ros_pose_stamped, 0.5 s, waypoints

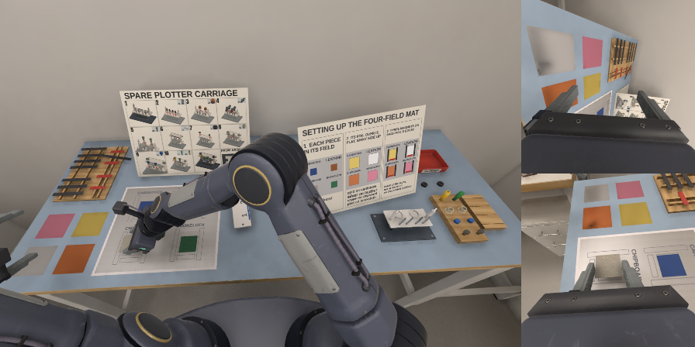R 338 349 44, 0 71 -71, 100 0 0, 50. L 325 574 130, 82 0 -57, 57 0 82, 110. Base. Head -3 50. Camera 49 -1 665, 64 -4 -77, -5 -100 0
right_pose: {position: {x: 0.3385, y: 0.3493, z: 0.0441}, orientation: {x: -0.652, y: -0.654, z: -0.272, w: 0.271}}
right_gripper: {position: 0.0497}
left_pose: {position: {x: 0.3254, y: 0.5739, z: 0.1296}, orientation: {x: 0.627, y: 0.627, z: 0.328, w: 0.325}}
left_gripper: {position: 0.1100}
base: {forward: 0.0000, left: 0.0000, turn_left: 0.000}
head: {pan: -0.054, tilt: 0.871}

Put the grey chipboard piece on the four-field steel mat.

right_pose: {position: {x: 0.3396, y: 0.3492, z: 0.0188}, orientation: {x: -0.649, y: -0.648, z: -0.280, w: 0.284}}
right_gripper: {position: 0.0477}
left_pose: {position: {x: 0.3255, y: 0.5740, z: 0.1296}, orientation: {x: 0.627, y: 0.627, z: 0.329, w: 0.325}}
